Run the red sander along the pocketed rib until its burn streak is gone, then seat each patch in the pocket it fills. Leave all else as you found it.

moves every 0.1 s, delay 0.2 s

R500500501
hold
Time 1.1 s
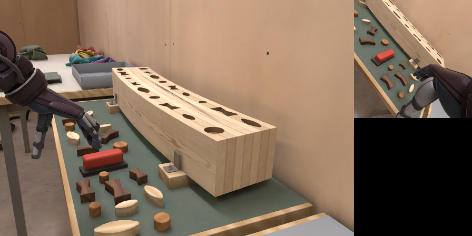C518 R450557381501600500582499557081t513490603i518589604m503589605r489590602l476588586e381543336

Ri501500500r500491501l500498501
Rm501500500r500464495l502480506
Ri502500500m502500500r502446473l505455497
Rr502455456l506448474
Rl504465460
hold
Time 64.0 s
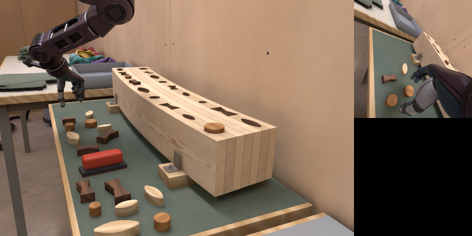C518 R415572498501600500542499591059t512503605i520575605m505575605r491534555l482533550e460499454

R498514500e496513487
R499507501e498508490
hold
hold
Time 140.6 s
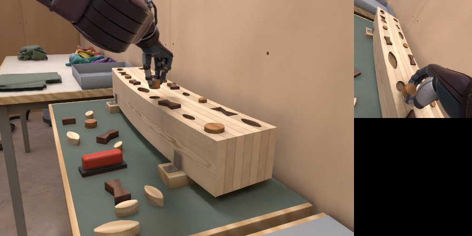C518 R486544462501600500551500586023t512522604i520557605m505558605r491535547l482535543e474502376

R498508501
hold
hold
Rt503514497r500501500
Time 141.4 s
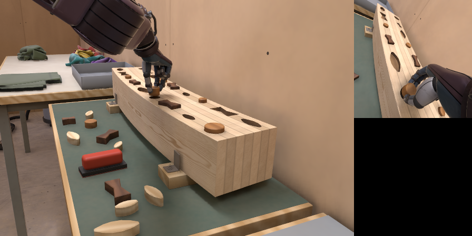C518 R486548464501600500551500586023t513522604i520558605m505557605r491536547l482535543e472503377

R499506499502500498500t500511497i499495499
R499506499t500510497m500496499
R499506500
R499507500t500512497i499494499m500494499
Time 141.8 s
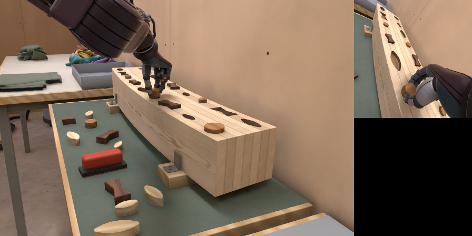C518 R486550464503600502551497586023t513522604i520558605m505557605r491536547l482535543e471504376

Rt500514497i499493499m500493498
R498503500t500515496
Rt500513496m500493497
Rt500511497i500494498m500494498
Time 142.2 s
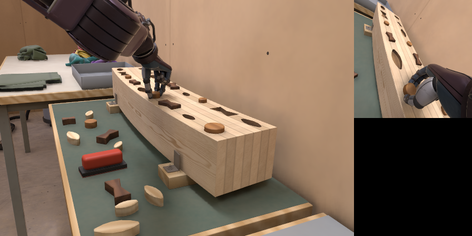C518 R486552463503600502551497586023t513522604i519558605m505558605r491536547l482535543e471505376

Rt500507499i500496499m500496499
R499502500t500503500i500499500m500499500
Rt500499500i499501500m500501500
R499501500t500497500i499503500m500503500
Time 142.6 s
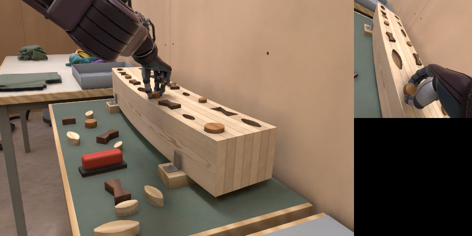C518 R486552464503600502551497586024t513522604i520558605m505558605r491536547l482535543e471505376

R499500500t500494500i499505500m500505500
R499496500t500486500i500512499m500512499r500498502l500500501
R499491499t500484500i500509499m500510499r500499503l500498505
R498483496500501500500t500490500i501506500m500506500r500498506l500499504
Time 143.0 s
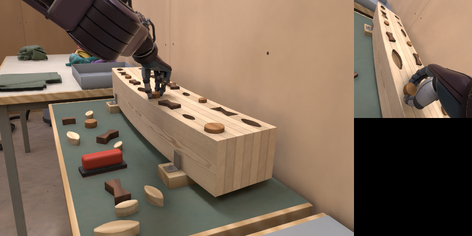C518 R486552464503600502551497586031t513519604i519562606m505562606r491536547l482535543e471505376

R497478489500502500500t500498500i501501500m500501500l500499502
R494479472500505500500r500500503l501500501
R490485457500508500500i500499500r500500502l501500501
R488496448500510501500r500500502e499504455
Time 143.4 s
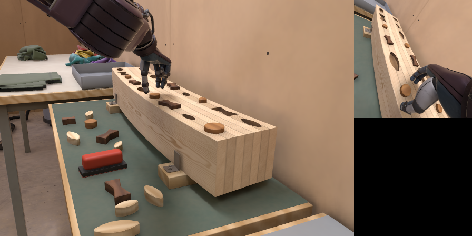C518 R485545460503600502553497585050t512507604i520570605m505570605r491534553l481533547e473503370

R486505446499511501500l500500501
R486513447499511501500l500500501
R486518450499511501500r500500501l500500501
R487522451499511501500l500500501
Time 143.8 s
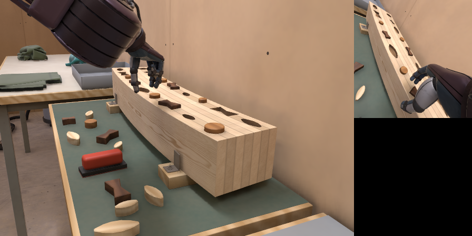C518 R480544439502600502565497576049t512509604i520570605m505570605r491534555l482533548e471506351

R488525452499510500500
R488529452499510500500l500500501e480502459
R488532455499511501500
R489535460499511501500
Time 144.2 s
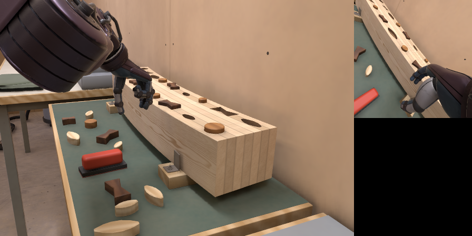C518 R474553418502600501575498566049t512509604i520570605m505570605r491534556l482533549e462509333

R490539464499510500500
R492540472499509500500
R494537481499508500500
R497531490499506500500
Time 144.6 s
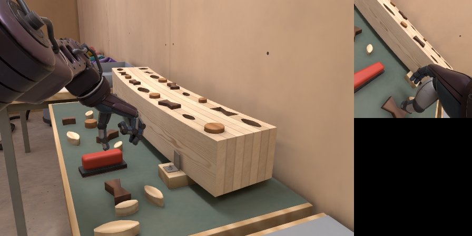C518 R470568401501600500584499554049t512509604i520570605m505570605r491534556l482533550e452511323

R499524496500504500500
R500514499e499502503
R500506500e502499502
Re501499501
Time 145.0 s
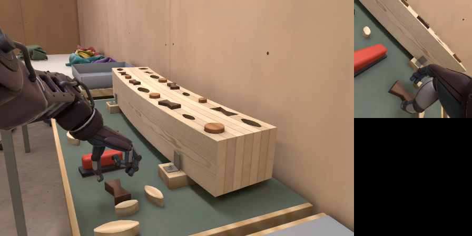C518 R468580397501600500588499547049t512509604i520570605m505570605r491534556l482533550e448513323

hold
hold
R501509501t500512500i500488500m500488500
R502517502500500501500
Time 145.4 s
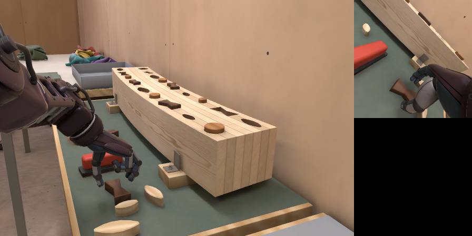C518 R469581397501600500588499547049t512509604i520570605m505570605r491534556l482533550e449513323

R501515501t500512500i500488500m500488500
R500508500t500510500i500489500m500489500
Rt500509500i500495500m500495500
Rt500502500i500495500m500495500
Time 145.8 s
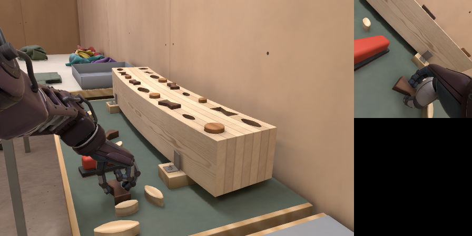C518 R469587397500600500588500547022t513521604i520556605m505556605r491534556l482533550e448515325

R500500501t500499500i500498500m500499500
R500499501t501510497i499492498m500493498r500500499l501500499
R500495501t503523491i498488495m500489494r500500497l501500498
R500488500t504531486i497485494m499486493
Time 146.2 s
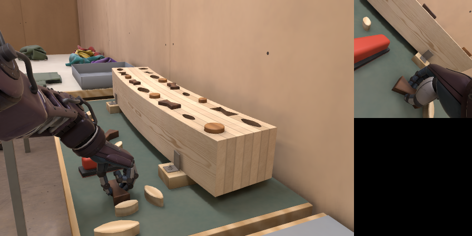C518 R469587397500600500588500547016t512523604i520552606m505552605r491534556l482533550e448515325

R499479500l501500498
R499474500t504530486i498484494m499486493r500500498l500500498
R499482501r500500498
R500493501t503528487i498483493r500500498l500500498
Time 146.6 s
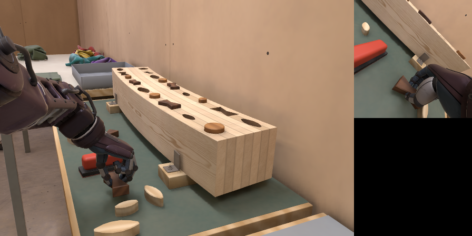C518 R469579397500600500588500547012t513526604i519551605m505551605r492534553l482533547e449513323

Rt503526488i497486494m498487494r500500498
Rt503523491i497488495m498489495r500500498l501501498
Rt502520493i498490496m498490496r500500498
Rt502518494i498491497m500491497r500501498l500501498
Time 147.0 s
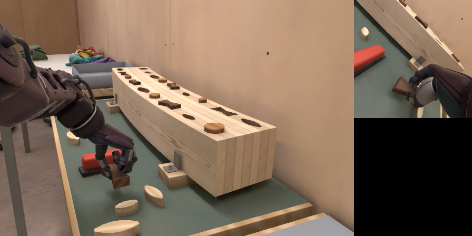C518 R469577397500600500588500547012t512526604i520550605m505551605r492534550l482534545e449512322

Rt502517494r500501498
R500501501m500492496
Rt502516495i498492497m499492496r500501499l500501499
Rt502517494i498491497
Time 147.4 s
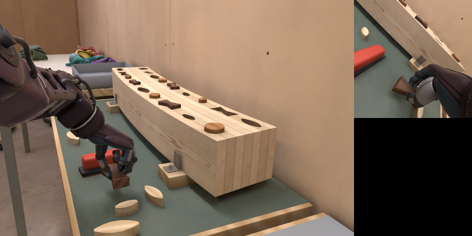C518 R469578397500600500588500547013t512525604i520551605m506551605r492535548l482535543e449512322

Rt503520493i498490496m499490496
Rt503522492i499489496r500501499
R501492501t503525490i498487495m499488495
R502480502
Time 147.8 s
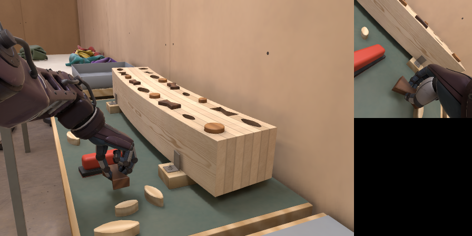C518 R469578397500600500588500547013t513525604i519551605m505551605r492535547l482535543e449512322

R507467504t503524490e513489498
R515457507m500489495e520484500
R524453513t503523491i499488495m500490495
R531455519499500500500
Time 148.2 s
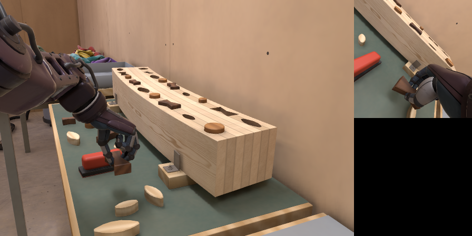C518 R472565398500600500588500547012t513526604i519551605m505551605r492536547l482535542e454508322

R536461524t502521492i499488496
R539465527i499489496
R542470528t502520492m500491495
R544474529t502520493m500491496e524487527
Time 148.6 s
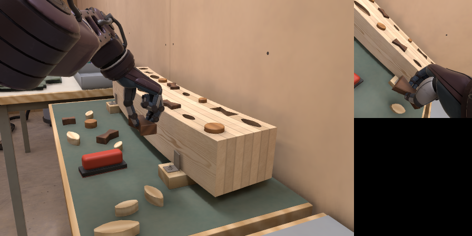C518 R487549407500600499589500547013t513525604i519551605m505551605r492536547l482535542e464503329

R546479530t501519493i499490496e523487530
R548484531t501520493
R549491531500499499500
R548497530
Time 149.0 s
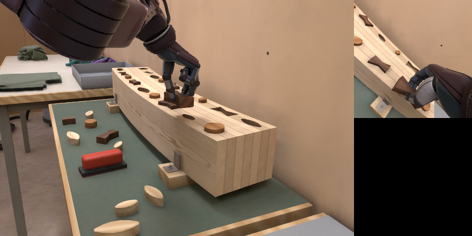C518 R507540419500600499588501547013t512525604i520551605m506551605r492536547l482535542e474499342

R543506526
R534516522
R523521515
R512521508t503521492m499490495
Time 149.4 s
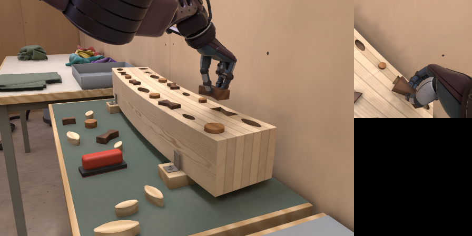C518 R526543430500600499588501547013t512525604i520550605m506551605r492536547l482535542e478497357

R504516502
R499509500
R498504500t503522491i498490496m499489495
Rt503523491i498489496
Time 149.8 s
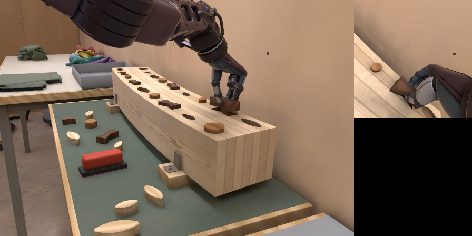C518 R529548431500600499588500547013t512525604i520550605m506551605r492536547l482535542e477499361

R499500501
Rt503524491
hold
hold
Rt503522492
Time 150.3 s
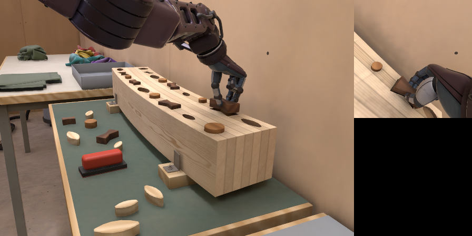C518 R529549431501600499588500547013t512526604i519551605m506551605r492536547l482535542e477499362

R498499500t503521492i499489496
Rt503520493i499490497m499490496
Rt502519493
R499499500i498491497
Rt502517494m499491496
Rt502516495i499492497m499492496
R499501500501500498500t502515495
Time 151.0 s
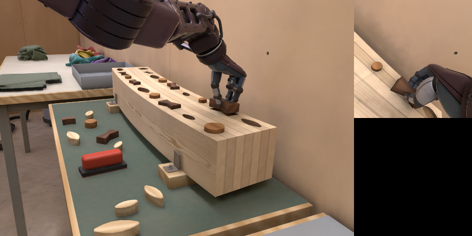C518 R528549431501600499588500547013t513526604i520551606m505551605r492536547l482535542e477499361

R498503500502500498500t502516495
R498505501502500498500t502518494
R498505501t502520493i498491497m500491496
R498507501t502522492i498490497m500490496
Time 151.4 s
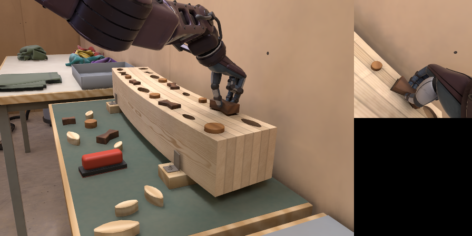C518 R528550431502600501588498547013t513525604i520551605m505551605r492536547l482535542e476500360

R499507501i498489496m499489495
R499506501
Re501497500
Rt502520492i499490496m500490495
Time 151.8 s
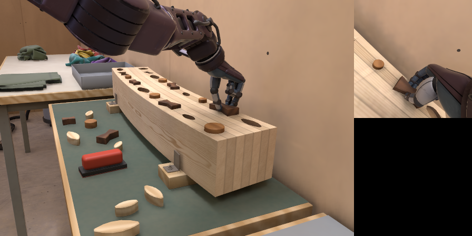C518 R528552432503600501588497547013t512526604i520551605m505551605r492536547l482535542e476501361

hold
Rt502515496i499493498m500493497
R499501500t500505499i499497499m499497499
Rt500499500i499501500m499501500
